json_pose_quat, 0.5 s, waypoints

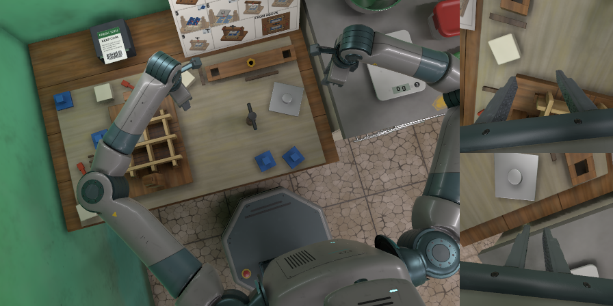R 594 -241 141, 0 -1 -100, 84 -54 0, 24. L 682 222 106, 0 0 -100, -94 -34 0, 74. Base. Camera 358 155 1199, 9 -3 -100, -30 -95 0
{"right": {"position": [0.594, -0.241, 0.141], "rotation": [0.003, 0.876, 0.482, -0.002], "gripper": 0.024}, "left": {"position": [0.682, 0.222, 0.106], "rotation": [0.000, -0.820, 0.573, 0.003], "gripper": 0.074}, "base": [0.000, 0.000, 0.000]}

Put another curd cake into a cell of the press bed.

{"right": {"position": [0.594, -0.242, 0.141]}, "left": {"position": [0.759, 0.188, 0.082], "rotation": [0.003, -0.862, 0.507, -0.001], "gripper": 0.076}, "base": [0.000, 0.000, -0.001]}
